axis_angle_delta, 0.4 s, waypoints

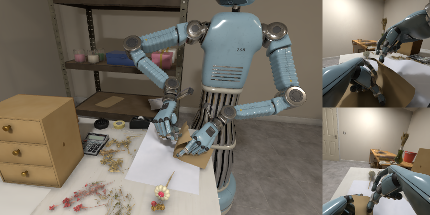R 472 -229 93, 21 45 -87, 94 -35 5, 22, tips 17 40 127, 23 87 121, 7 69 81, -9 63 72, -20 61 62. L 418 -187 15, -20 -61 -76, -94 33 -1, 48, tips 16 -39 127, 16 -138 127, 7 -69 81, -9 -62 72, -21 -61 62. Camera 1050 -206 493, -90 -12 -42, -15 99 3

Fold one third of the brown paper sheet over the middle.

right position: 1.0 1.4 -1.7; rotation: 0.59 0.70 0.41 0.1; gripper: 2.2; thumb: -0.1 0.0 0.0; index: 0.0 0.1 0.0; middle: 0.0 0.0 0.0; ring: -0.1 0.0 -0.1; little: 0.1 0.0 0.0
left position: -0.1 0.1 -0.6; rotation: 0.64 0.76 0.12 0.9; gripper: 4.7; thumb: -0.1 0.1 0.0; index: -0.2 0.2 0.1; middle: 0.0 0.0 0.0; ring: 0.0 0.0 0.0; little: 0.1 0.0 0.0
